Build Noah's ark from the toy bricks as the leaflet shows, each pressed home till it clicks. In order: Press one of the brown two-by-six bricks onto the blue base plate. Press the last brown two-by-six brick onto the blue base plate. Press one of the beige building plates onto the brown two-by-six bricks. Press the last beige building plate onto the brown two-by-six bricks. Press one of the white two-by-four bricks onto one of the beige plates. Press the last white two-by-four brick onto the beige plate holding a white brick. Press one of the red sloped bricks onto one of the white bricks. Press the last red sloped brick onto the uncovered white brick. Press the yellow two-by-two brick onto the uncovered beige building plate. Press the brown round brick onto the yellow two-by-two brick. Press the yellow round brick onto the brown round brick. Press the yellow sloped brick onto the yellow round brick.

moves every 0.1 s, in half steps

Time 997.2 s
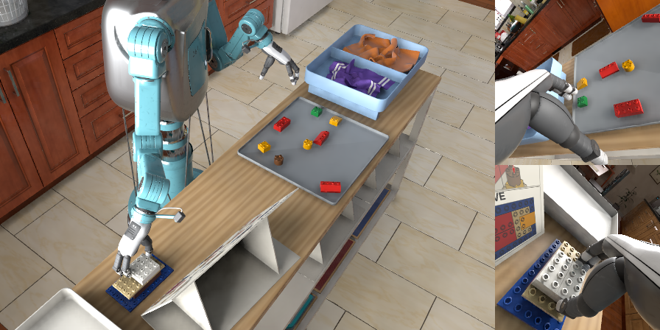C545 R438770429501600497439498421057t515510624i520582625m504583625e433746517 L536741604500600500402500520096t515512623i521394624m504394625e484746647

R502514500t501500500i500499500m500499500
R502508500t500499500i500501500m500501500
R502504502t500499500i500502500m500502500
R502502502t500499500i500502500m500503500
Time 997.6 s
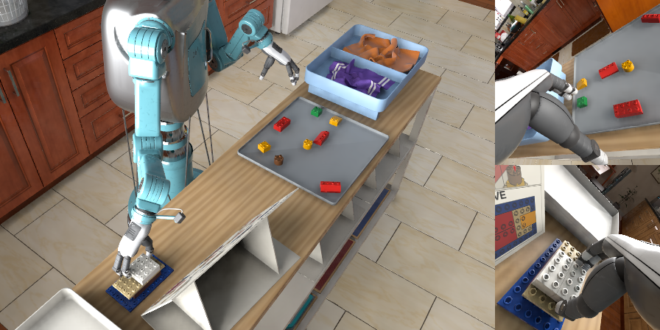C545 R438770429501600499439499421062t515507624i521585625m504585625e434746516 L536741603500600500402500520096t515512623i521394624m504394625e484746646

Rt500498500i500502500m500503500
R500500500t500493500i500508500m500509500
R500498500i500510500m500510501
R500486500m500510501e494496494
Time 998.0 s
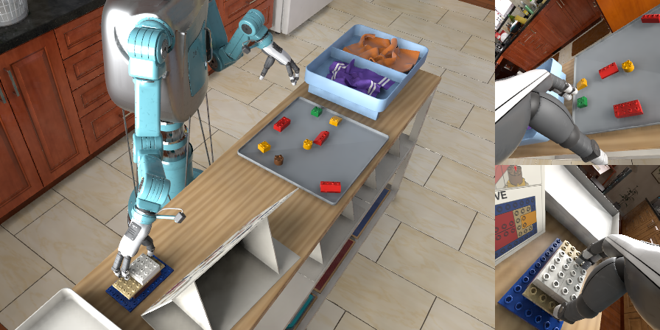C545 R438770429501600499439500421077t514502624i521593625m504594625e434746516 L536740603500600500402500520096t515512623i521394624m504394625e484746646

R502470502i500502500m500503500
R519458517i500498500m500498500
R540458538
R571472565
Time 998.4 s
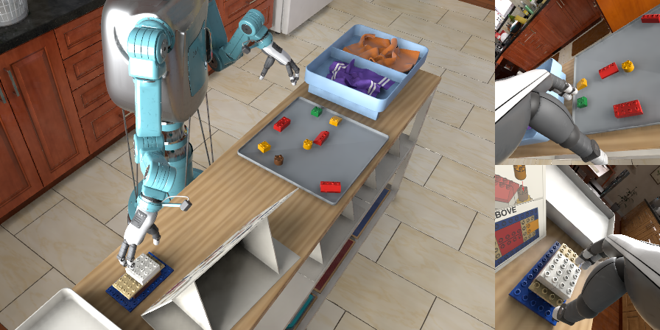C545 R443762435501600498439499421078t514500624i521593625m504594625e435746516 L536740603500600500402500520096t515512623i521394624m504394625e484746646

R594488584m500499500
R603498593500490500500m500499500e533518554
R605502593502476500500e521516557
R605504593502458500500e507512556
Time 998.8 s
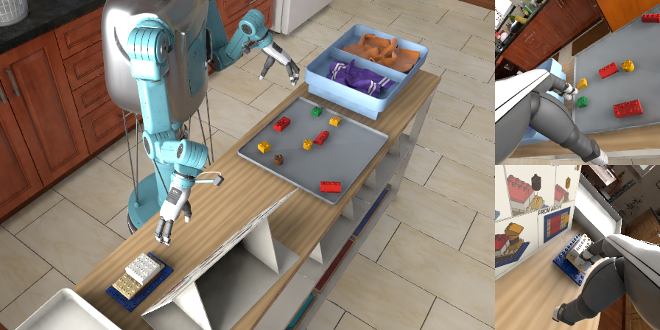C545 R462761451501600498445499416077t514500624i521593625m504593625e441749527 L536741603500600500402500520096t515512623i521394624m504394625e484746646

R609502591502442500500e497510552
R607502593502432500500e488508547
R607502595502428500500e486506539
R603500593500426500500e483504527
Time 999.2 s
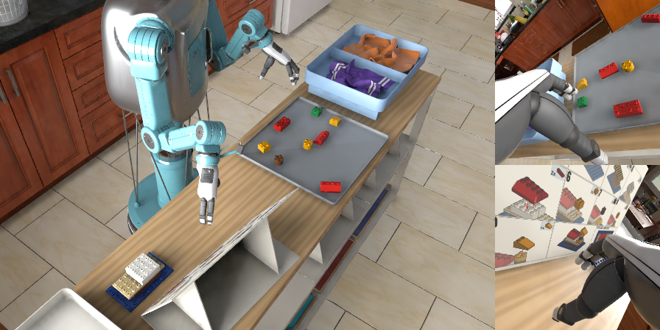C545 R484761471501600499487499401077t514500624i521593625m504593625e440751537 L536740603500600500402500520096t515512623i521394624m504394625e484746646

R601498591500424500500e467498490
R598500589502422500500e453490442
R594506588502422500500e462486426
R590508586502424500500e491490446
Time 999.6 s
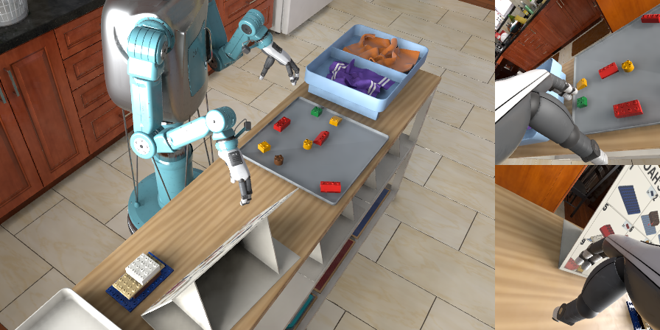C545 R506761491500600499547499412077t514500624i521593625m504593625e433750529 L536741603500600500402500520096t515512623i521394624m504394625e484746647

R590504588502424500500e514494467
R588504586502424500500e525492473
R582508584502424500500e531492472
R580508580502424498500
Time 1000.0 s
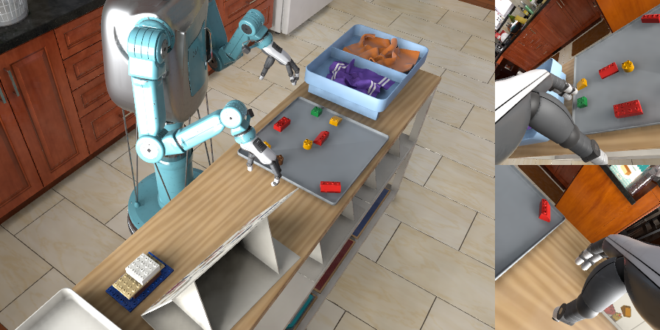C545 R524762509500600500585500448077t514500624i521593625m504593625e438748523 L536741603500600500402500520096t515512623i521394624m504394625e484746647

R582506580502424498500
R584504584502424500500
R586506588502424500500
R585508592502424500500
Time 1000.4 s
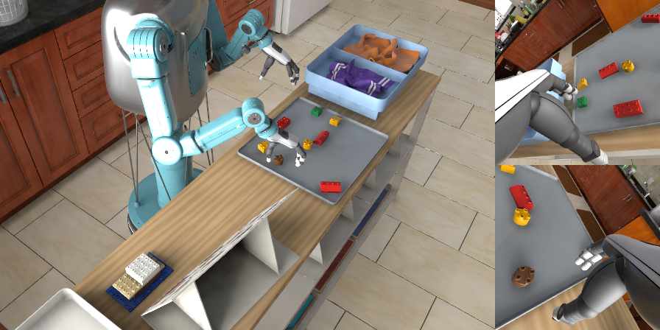C545 R541764527499600500600501500077t514500624i521593625m504593625e451745517 L536740603500600500402500520096t515512623i521394624m504394625e484746646

R583510596502424498500
R585512600502424498500
R587512602502424498500
R589514608502426498500
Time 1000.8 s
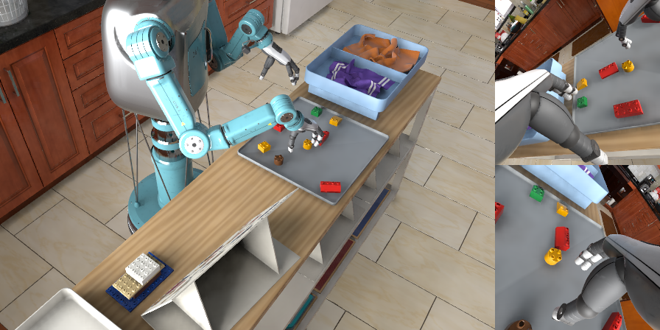C545 R559766548499600500586501552077t514500624i521593625m504593625e470739519 L536740603500600500402500520096t515512623i521394624m504394625e484746646

R588514612502430498500e614438539
R579510598502440498500e608426533
R568508575500454498500e592428540
R551508552500470498500
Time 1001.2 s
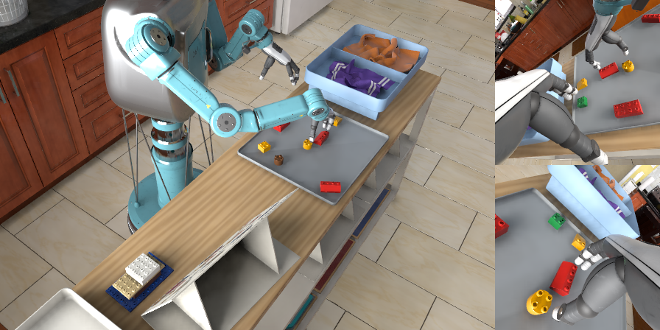C545 R574768567499600500559501581077t514500624i521593625m504593625e492725527 L536741603500600500402500520096t515512623i521394624m504394625e484746647

R534506536502480498500
R517502519502490500500
hold
R502500500
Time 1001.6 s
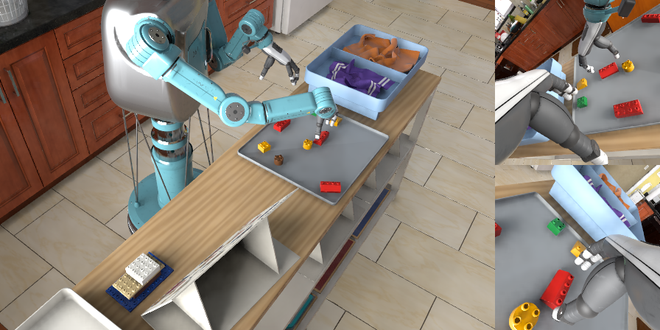C545 R577769570499600500554500584077t514500624i521593625m504593625e498720532 L536741603500600500402500520096t515512623i521394624m504394625e484746647

R500500500500500498500
hold
hold
R500514500
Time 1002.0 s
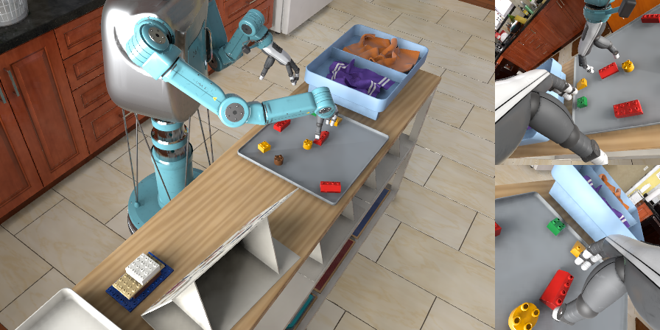C545 R577769570500600500554500584077t514500624i521593625m504593625e498720532 L536740603500600500402500520096t515512623i521394624m504394625e484746647

R500528500
R498536502
R498534502
R498528502
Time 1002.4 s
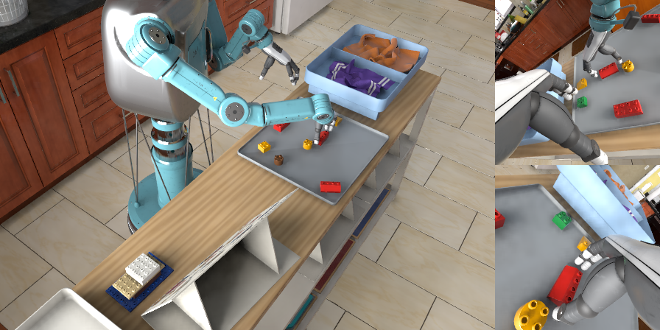C545 R577775571500600500554500584077t514500624i521593625m504593625e497721534 L536741603500600500402500520096t515512623i521394624m504394625e484746647

R498520500
hold
hold
hold
Rt501507500i501494500m500495500
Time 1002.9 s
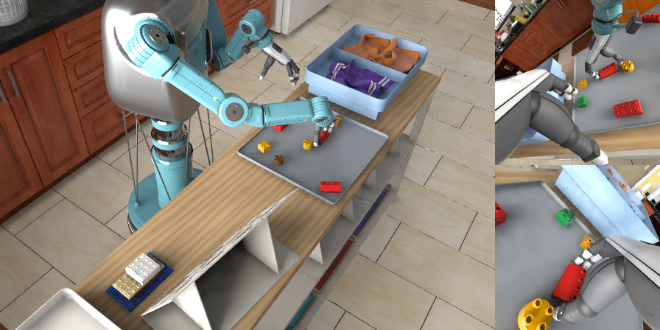C545 R577778571500600500554500584077t514500624i521593625m504593625e497721535 L536740603500600500402500520096t515512623i521394624m504394625e484746647

hold
Rt500507500i500494500m500495500
Rt500506500i500494500m500495500
Rt500506500i500494500m500495500
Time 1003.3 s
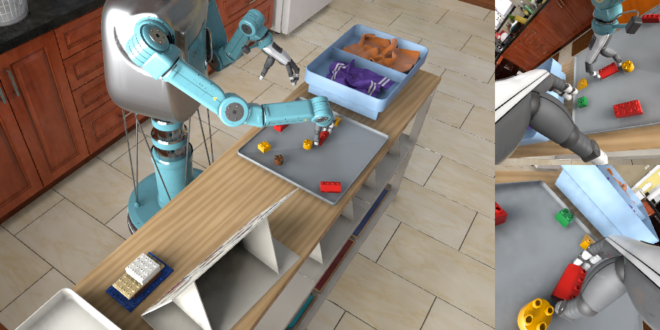C545 R577778571500600500554500584063t515508624i521585625m504587625e497721535 L536741603500600500402500520096t515512623i521394624m504394625e484746647

Rt500501500i500499500m500495500
Rt500501500m500500499
Rt500507500i500496500m500499499
Rt500513500i500493500m500498500
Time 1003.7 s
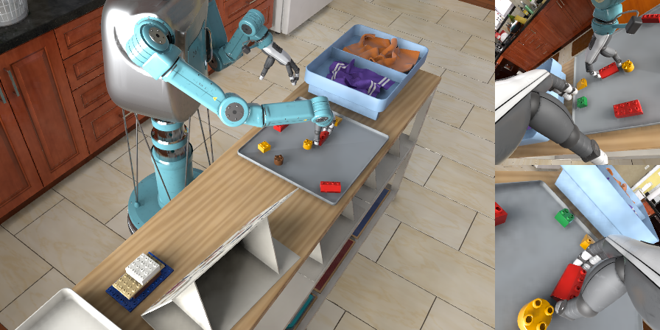C545 R577778571500600500554500584061t515508624i521584625m504585625e497721535 L536741603500600500402500520096t515512623i521394624m504394625e484746647

Rt501515500i500490500m500496500
Rm500495500
Rt501514499i499490499m500494499
R500492502
R500480502500502500500
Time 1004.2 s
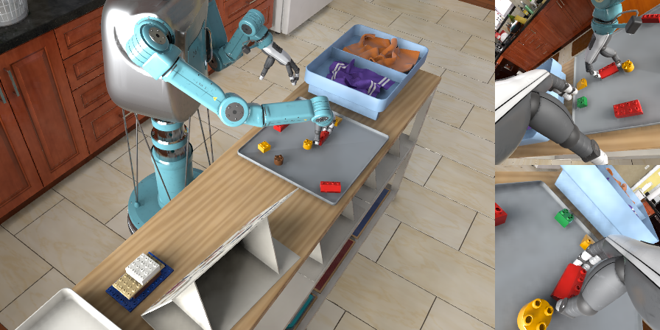C545 R577777571500600500554500584059t515510625i521584625m504584625e497721535 L536741603500600500402500520096t515512623i521394624m504394625e484746647

R496460494500504500500
R487446483500510500500
R466452456500524500500
R442468427500538502500
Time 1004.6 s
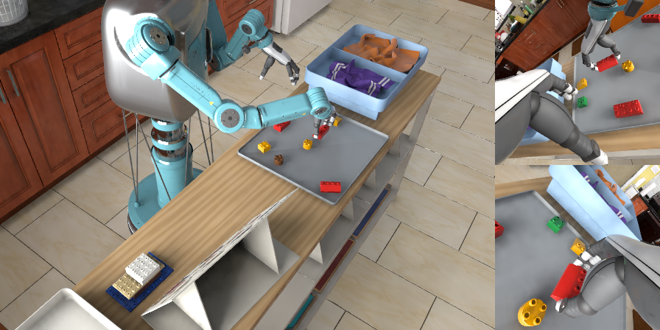C545 R574768567501600500561500579059t515510625i521584625m504584625e493725527 L536741603500600500402500520096t515512623i521394624m504394625e484746647

R425482406500548502500
R419488398500552500500
R417492396500556500500
R415494392502560502500
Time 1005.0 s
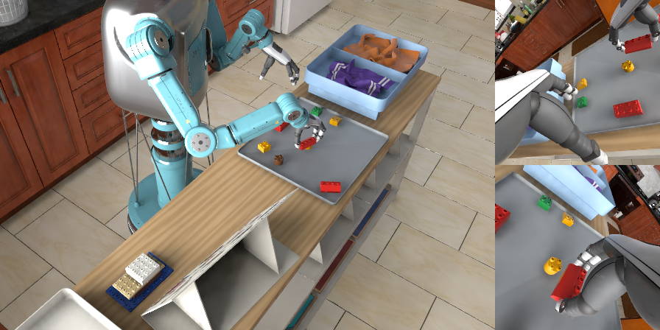C545 R557764546501600500585499552059t515510625i521584625m504584625e472734511 L536741603500600500402500520096t515512623i521394624m504394625e484746647

R415496390500564502500
R414494388500566502500
R415494390500568502500e399510473
R415494392500570502500e403508485
